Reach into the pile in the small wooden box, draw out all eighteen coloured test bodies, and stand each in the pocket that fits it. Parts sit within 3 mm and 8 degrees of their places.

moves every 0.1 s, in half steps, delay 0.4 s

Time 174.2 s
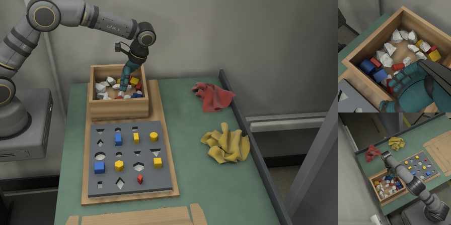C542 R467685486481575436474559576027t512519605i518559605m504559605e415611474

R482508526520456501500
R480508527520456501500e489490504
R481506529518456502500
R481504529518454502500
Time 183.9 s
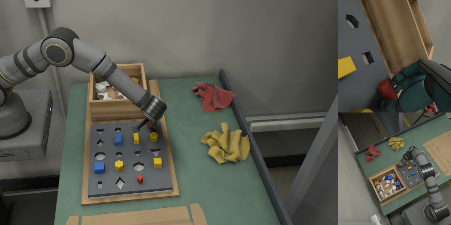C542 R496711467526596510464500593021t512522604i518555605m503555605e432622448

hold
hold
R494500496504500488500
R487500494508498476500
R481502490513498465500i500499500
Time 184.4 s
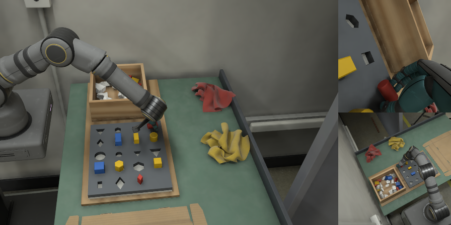C542 R496711467526596510464500593027t512519604i518559605m503559605e432622448

R477506490513496461500e474466448
R477510490513496465500e470478398
R479508491510496469500e463496358
R486504492506498472500e461514350
R495500493505498479500i501502501
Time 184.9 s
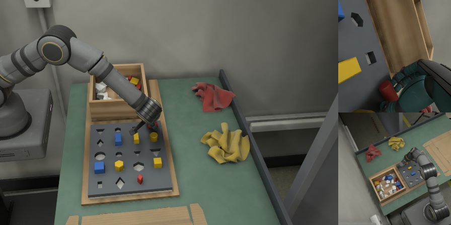C542 R495711466534593513464500593027t512519604i518559605m503559605e430619446

Ri502502501
Ri502502501
R502500499i502501501
Ri502501501
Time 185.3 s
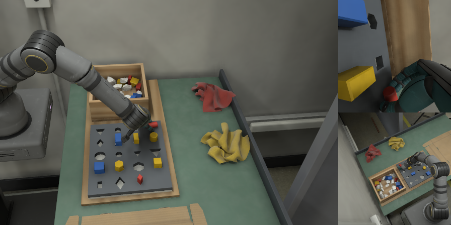C542 R492712465550584520462501593026t512519604i516557604m503559605e425616429

hold
R500502500i502501500
R501504502503504501500e500506487
R500504504503506501500
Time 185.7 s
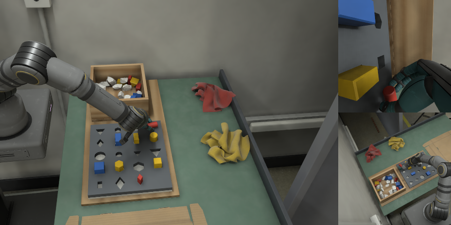C542 R492711465554581521462502592027t512519604i517558605m503559605e423618421

Ri501502500
R501504504503504501500
Ri500503500
hold
Ri500504501
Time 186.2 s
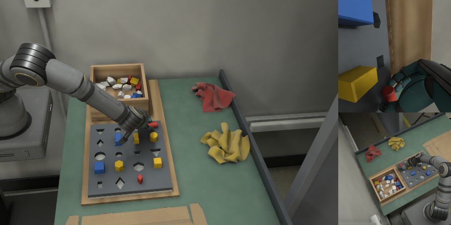C542 R492711465555581521464501593027t512519604i519557605m503559605e423618420

Ri500504501
Rt501504500i499501501m500496500
Rt501505500i499498501m500495500
Rt501505500i500497501m500495500
Rt501505500i500496500m500495500
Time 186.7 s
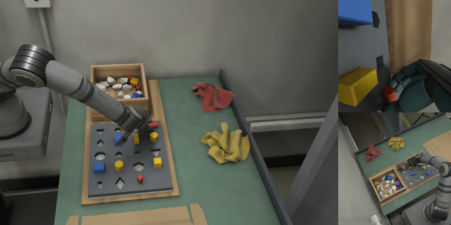C542 R492711465555581521465499594027t512519604i518558605m503559605e423618420

Rt500504500i500494500m500495500
Rt500499500i500494500m500499500
Ri500494500
Rt500505499i500498499m500497499
Rt501511497i500496498m500496498
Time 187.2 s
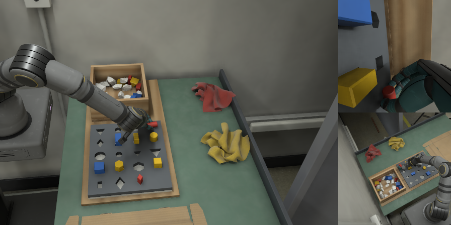C542 R492711466555581521465499594020t512523605i517557606m503554606e423618420

Rt501512497
Ri500495498
Rt501509498m501496499
hold
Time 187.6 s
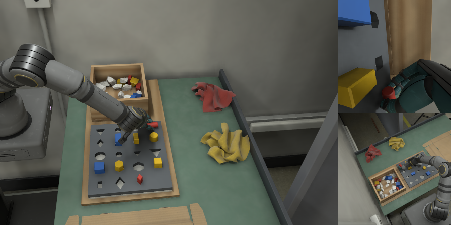C542 R492711466555581521465499594018t512522605i517553606m503553606e423618420

R500500500
R499492498e495498493
R500482496
R500464494501502502500t500508498i500496499e481486488
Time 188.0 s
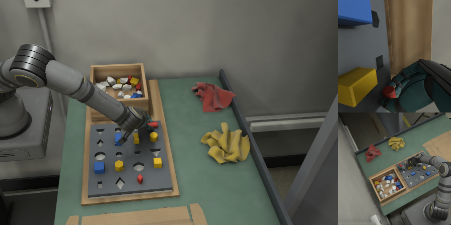C542 R492711466555581521465499594016t513525604i517554605m504552606e423618420

R500454487500506506500t500507499e474480488
R497450475502516512500
R494452462503526520500i500497499
R492460456507532525500m500497499
R489468455509536529500
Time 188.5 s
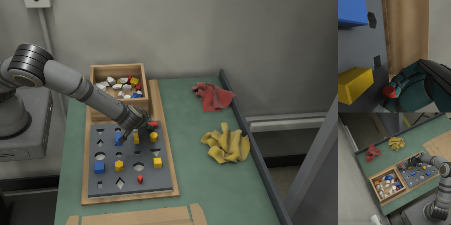C542 R492710465555581521465499594016t513524605i517554605m504552606e422617419

R486476458511536530500
R485484461514534531500
R482488464516534530500
R481492467516534530500
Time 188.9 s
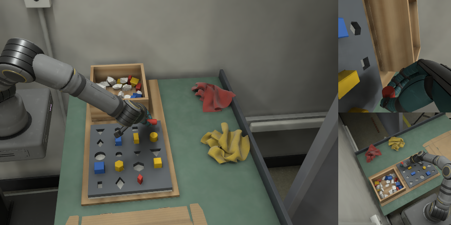C542 R491702460550585517475496597016t513524605i518554605m504552606e417613418

R480494469518534530500
R481496471518532532500
R481498473518532532500
R481498473518530532500
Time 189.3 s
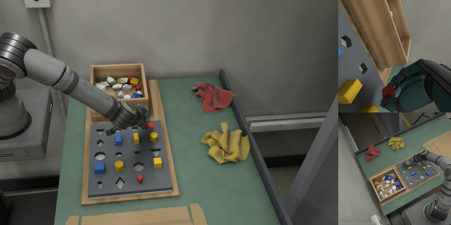C542 R488699454538591514495487599016t513524605i518554605m504552606e414610418

R481500473519530529500
R481500473519530529500
R482502475519530529500
R481502479520530531500
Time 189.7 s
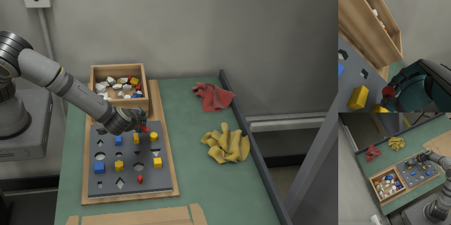C542 R485698450526595517516478596016t513524605i518554605m504552606e412609417

R481502479522532530500
R481502479523532532500
R481502479523530532500
R481504479522530530500
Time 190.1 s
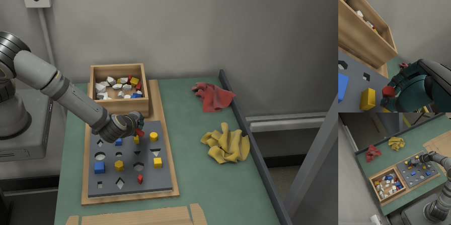C542 R481698446514596524535473590016t513524605i518554605m504552606e410609416

R484504480522530530500
R483504483524530529500
R482504481524530529500
R481506479524530529500
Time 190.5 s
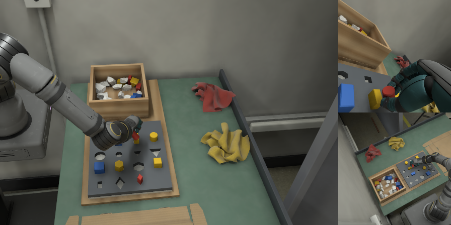C542 R478699443503594533554470579016t513524605i518554605m504552606e409609415

R481504479524530529500
R484504480526528529500
R484504480526528529500
R485504478526528529500
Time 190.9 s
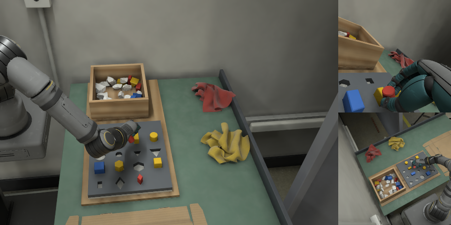C542 R475699441494589545570472565016t513524605i518554605m504552606e408610413

R485504478526528529500
R485502476525528527500
R485502478525528527500
R485504478525528527500
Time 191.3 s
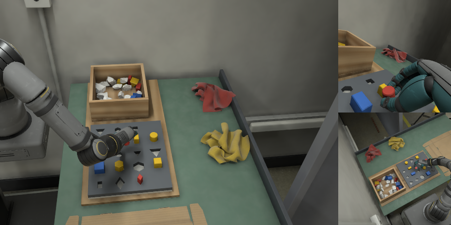C542 R472700438489581558583476550016t513524605i518554605m504552606e408611411

R486508480523526526500
R489514483521524522500
R493522488515516516500
R496524495
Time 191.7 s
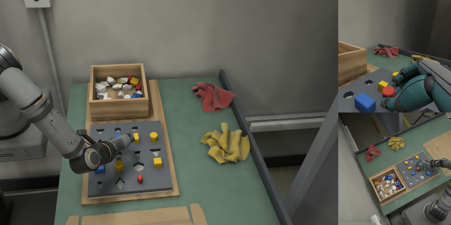C542 R470700435487570570593483534016t513524605i518554605m504552606e406612409

R499520498
hold
hold
hold
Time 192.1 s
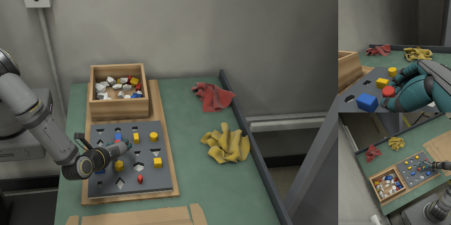C542 R468701432489560579598492520016t513524605i518554605m504552606e406614406

hold
R500502500496500501500
R500506500492500501500
R501510502486500503500
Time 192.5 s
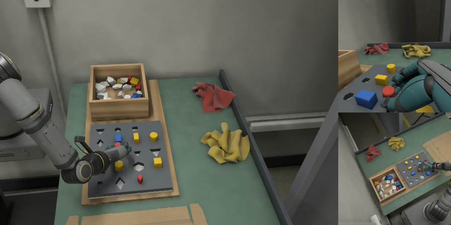C542 R467703432489559580598494518016t513524605i518554605m504552606e407615405

R501512502484500504500
R501510502484500504500
R501508502486500503500
R501506502490500502500
hold
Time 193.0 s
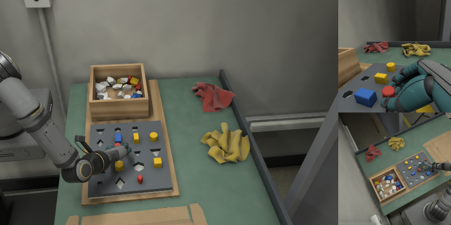C542 R467704432489561578598495518016t513524605i518554605m504552606e407615406

hold
hold
hold
R502500499
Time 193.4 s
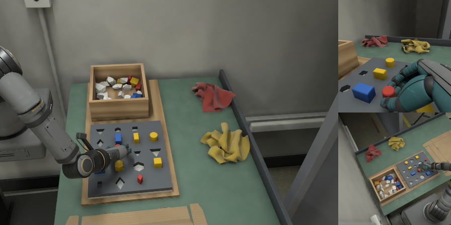C542 R467706432487567573598498519016t513524605i518554605m504552606e407613408

hold
R502504499499500498500
R502506499
R502510499
R502510499
R503512501
R503514501
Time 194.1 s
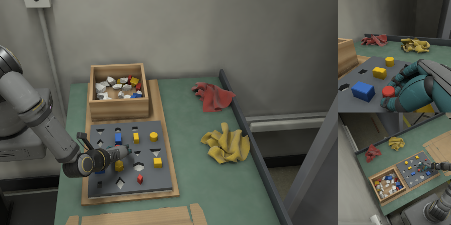C542 R467707432488568572598498519016t513524605i518554605m504552606e407613408

R503514501
R503512501
hold
hold
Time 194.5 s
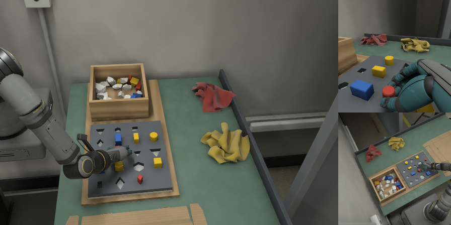C542 R468708432488568572598497519016t513524605i518554605m504552606e407614407

hold
hold
hold
Rt500504499i500499500m500498499
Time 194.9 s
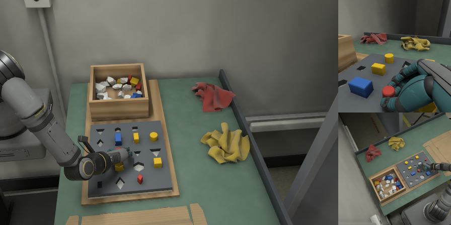C542 R468710432488568572598498519016t513524605i518554605m504552606e408615406

Rt500501500i500500501m500499500
Rt500499500i500501500m500501500
Rt500498500i500502500m500502500
Rt500498500i500503499m500503500
Rt500497500i500503500m500504500
Rt500493500i500508500m500511500
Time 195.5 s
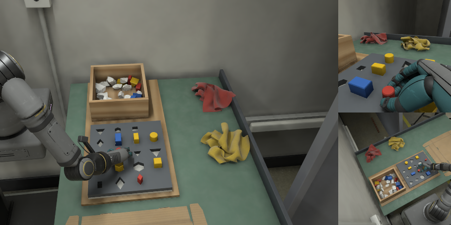C542 R468710432488568572598497519017t513523605i518555606m504552606e408615406

Rt500491499i500510500m500512499
Rt500493499i500507500m500511499
Ri500503500m500504500
Rt500499500
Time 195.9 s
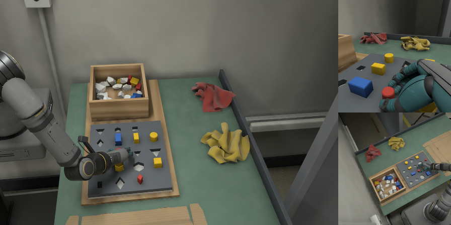C542 R468710432488568572598497519022t513521605i518557605m504555606e408615406

R500500500m500498500
hold
hold
R500490500
R500480500
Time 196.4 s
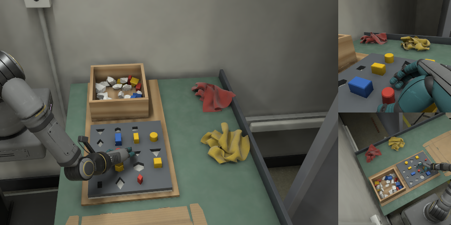C542 R468710432488568572598497519040t513513605i518565605m504566605e408615406

R502466506498498501500
R503460514494494500500
R505462530487484499500
R504472545480474499500
R503478554475468497500
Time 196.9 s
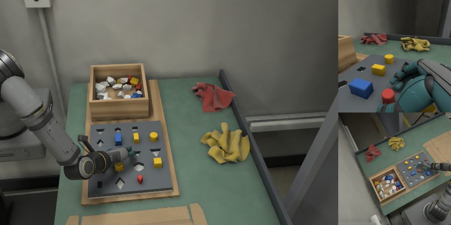C542 R468709432488568572598497519039t513513605i518565605m504565605e408615407

R501480559473466495500
R501478559470464494500
R499478560470464494500
R499476560471464492500
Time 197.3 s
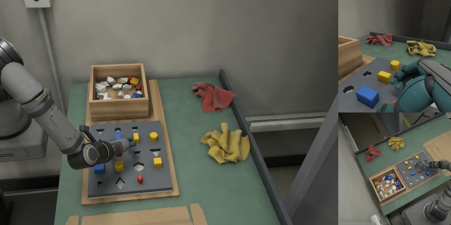C542 R468704437483573566596499527039t513513605i518565605m504565605e407610411

R499474560470464490500
R497470561470464488500
R495466560472464487500
R493466560472466487500
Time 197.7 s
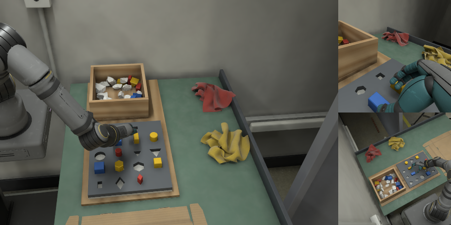C542 R468701445474583550590501545039t513513605i518565605m504565605e407605419

R492468559473466485500
R494470558475466484500
R496470557475466484500
R498470558477466483500
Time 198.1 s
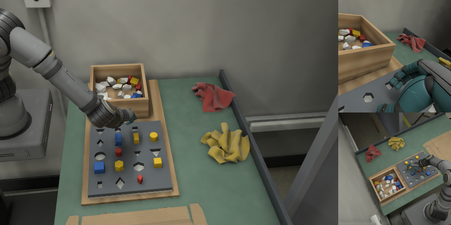C542 R467697454472591531580504560039t513513605i518565605m504565605e406601427

R501470564476464481500
R501472566478464481500
R505474571480462480500
R507478576481462479500
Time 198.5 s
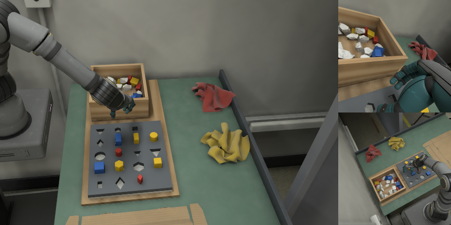C542 R466692462476596513568508573039t513513605i518565605m504565605e402597435

R511484581482460481500
R512492589484460480500
R515500597485460482500
R515508603487458482500
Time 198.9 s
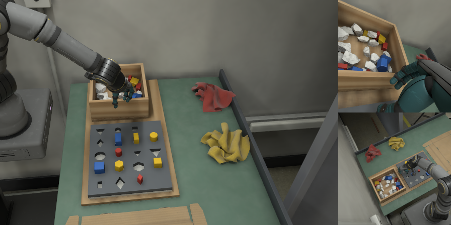C542 R467688472485599497554511584039t513513605i518565605m504565605e399595440

R517514607487458483500
R514526599490462485500
R511538586491470486500
R507546559495480491500
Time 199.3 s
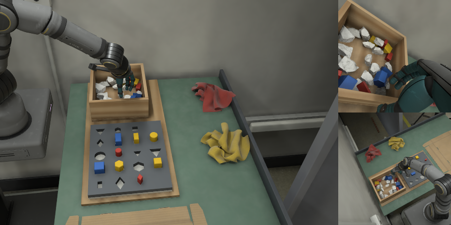C542 R469687485497599486536514592039t513513605i518565605m504565605e401595444

R504544533
R500532513
hold
R500508500
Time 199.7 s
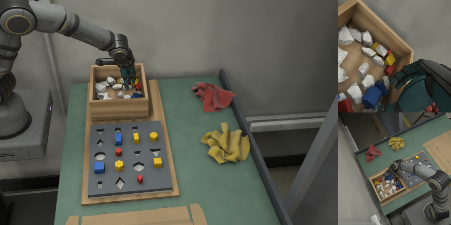C542 R472691500508598480518518597039t513513605i518565605m504565605e408599447

hold
hold
hold
R502512493505498496500
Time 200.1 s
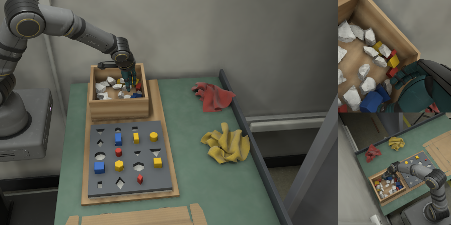C542 R472696503509598480515519597039t513513605i518565605m504565605e413601449

R501524487509498495500
R502542482514496492500
R502548482516496492500
R503550484512498493500
R504544488
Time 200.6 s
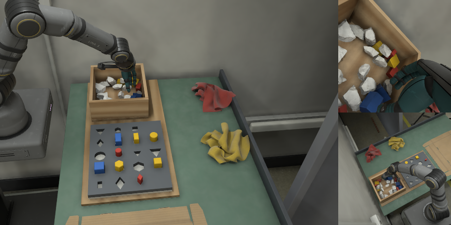C542 R472697503510598480515518597039t513513605i518565605m504565605e413601449

R503538492
R504530494
hold
R501512497m500502501
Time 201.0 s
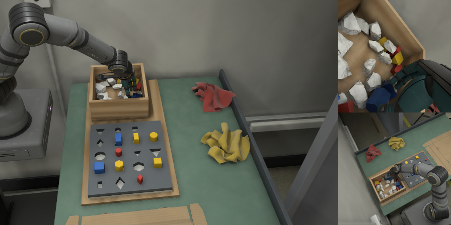C542 R472703500514598488514510598039t513513605i518565605m504565605e417604443

hold
Rm500504502
R501508497498500501500m500505502
Rm500506502
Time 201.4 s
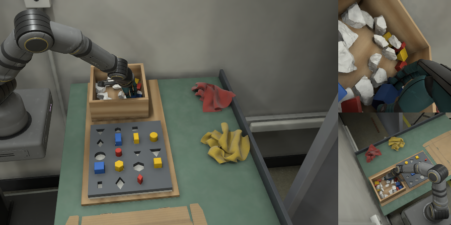C542 R473708499515598489514508599038t513513605i518565605m504563604e420607441

hold
Rm499506502
R502510499m499507502
R504512499497500503500
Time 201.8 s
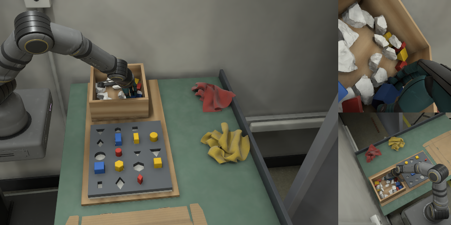C542 R473708499516598490514508599038t513513605i518565605m504562604e420607440

R503516497m500507502
R503516497495500504500m500508502
R503518497
hold
hold
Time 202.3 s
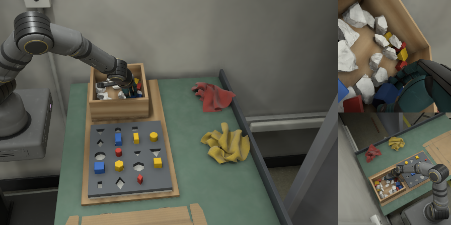C542 R473708499516598490514508599038t513513605i518565605m503563605e420608440

Rm500508502
hold
hold
R502514499t500505500i500495500m500498501
R502510499m500496500
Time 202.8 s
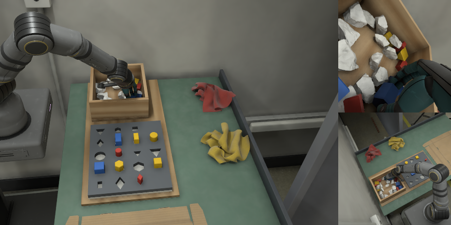C542 R473708499516598490514507599039t513513605i518565605m503564605e421608440

Rt500505500i500495500m500496500
R503510497t499500500i500501500m500496500
Rt500503499i500498499m500501500
Rt500508498i500496499m500499500
Rt501512498i500493499m500498500
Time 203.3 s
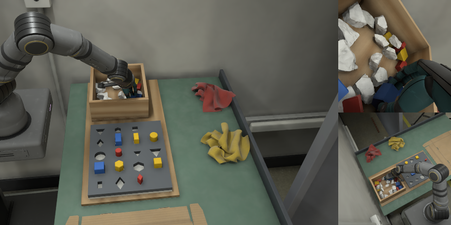C542 R473708499516598490514507599034t513516605i518563605m504562605e420608440

Ri500493499
hold
Rm500497500
Ri499492499
